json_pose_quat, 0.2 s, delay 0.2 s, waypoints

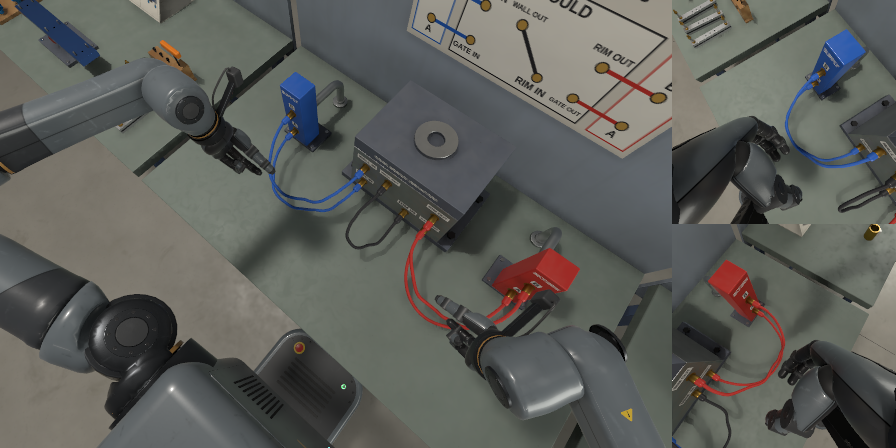R 419 -118 274, 22 69 -69, 4 -71 -70, 47, tips 17 15 124, 26 78 125, 6 79 124, -13 40 67. L 427 342 268, 16 -72 -68, -8 -70 71, 47, tips 17 -15 124, 26 -78 124, 6 -79 125, -13 -40 67. Base. Camera 250 6 871, 27 21 -94, 62 -78 0
{"right": {"position": [0.419, -0.118, 0.274], "rotation": [0.381, -0.918, 0.023, -0.110], "gripper": 0.047, "thumb": [0.017, 0.015, 0.124], "index": [0.026, 0.078, 0.125], "middle": [0.006, 0.079, 0.124], "ring": [-0.013, 0.040, 0.067]}, "left": {"position": [0.427, 0.342, 0.268], "rotation": [0.390, 0.916, -0.003, 0.090], "gripper": 0.047, "thumb": [0.017, -0.015, 0.124], "index": [0.026, -0.078, 0.124], "middle": [0.006, -0.079, 0.125], "ring": [-0.013, -0.040, 0.067]}, "base": [0.000, 0.000, 0.000]}

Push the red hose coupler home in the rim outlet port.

{"done": true}
